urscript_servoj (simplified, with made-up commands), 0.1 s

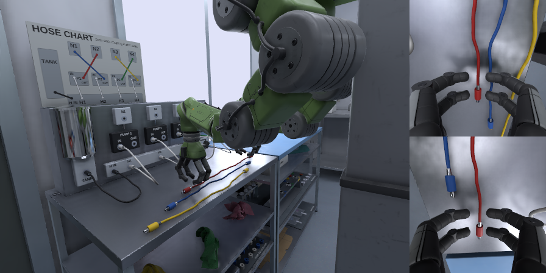R joints 22 -29 56 83 123 142 106, 380 -325 875, -1 -3 -100, 100 -5 -1, 25, tips 18 -20 131, 18 22 131, -18 22 131, -18 -21 131. L joints -24 -44 84 60 43 -126 68, 377 73 875, 0 3 -100, -100 0 0, 25, tips 19 20 131, 18 -22 131, -18 -21 131, -18 22 131. Torso joints 750. Base. Camera -105 571 1163, 63 -75 -18, -77 -64 -5
right: servoj([0.3801, -0.5146, 0.9818, 1.4521, 2.1476, 2.4713, 1.8420])
right: rq_move(204)
right: set_thumb([0.018, -0.020, 0.131])
right: set_index([0.018, 0.022, 0.131])
right: set_middle([-0.018, 0.022, 0.131])
right: set_ring([-0.018, -0.021, 0.131])
left: servoj([-0.4170, -0.7704, 1.4600, 1.0556, 0.7466, -2.1916, 1.1808])
left: rq_move(204)
left: set_thumb([0.019, 0.020, 0.131])
left: set_index([0.018, -0.022, 0.131])
left: set_middle([-0.018, -0.021, 0.131])
left: set_ring([-0.018, 0.022, 0.131])
set_torso([0.750])
set_base([0.000, 0.000, 0.0000])

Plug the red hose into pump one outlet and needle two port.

right: servoj([0.3834, -0.4898, 0.9291, 1.4389, 2.2196, 2.3848, 1.9372])
right: rq_move(214)
right: set_thumb([0.018, -0.019, 0.131])
right: set_index([0.018, 0.017, 0.131])
right: set_middle([-0.018, 0.017, 0.131])
right: set_ring([-0.018, -0.018, 0.131])
left: servoj([-0.4224, -0.7503, 1.4100, 1.0499, 0.7123, -2.1342, 1.1672])
left: rq_move(214)
left: set_thumb([0.019, 0.019, 0.131])
left: set_index([0.018, -0.017, 0.131])
left: set_middle([-0.018, -0.018, 0.131])
left: set_ring([-0.018, 0.017, 0.131])
set_torso([0.752])
